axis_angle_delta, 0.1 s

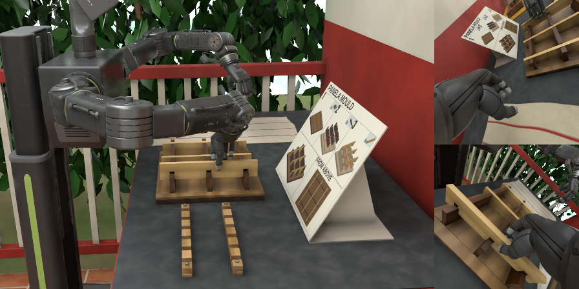R 424 -164 883, -7 -3 -100, -27 96 -1, 7, tips 13 30 105, 18 50 105, 4 49 105, -10 47 102, -23 47 92. L 472 256 952, 1 1 -100, -63 77 0, 28, tips 12 -19 105, 18 -59 106, 3 -60 105, -10 -60 102, -23 -61 92. Base. Camera 480 -1431 1392, -4 94 -34, 100 4 -1

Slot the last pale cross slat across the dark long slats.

right position: -0.1 0.1 -0.3; rotation: -0.31 -0.59 -0.74 0.7; gripper: 0.0; thumb: -0.1 1.5 -0.5; index: -0.1 -0.9 -0.3; middle: 0.0 -0.4 -0.1; ring: 0.0 -0.2 -0.1; little: 0.0 0.1 0.0
left position: 0.0 0.0 0.0; gripper: 2.8; thumb: 0.0 0.0 0.0; index: 0.0 0.0 0.0; middle: 0.0 0.0 0.0; ring: 0.0 0.0 0.0; little: 0.0 0.0 0.0
base: 0.0 0.0 0.0
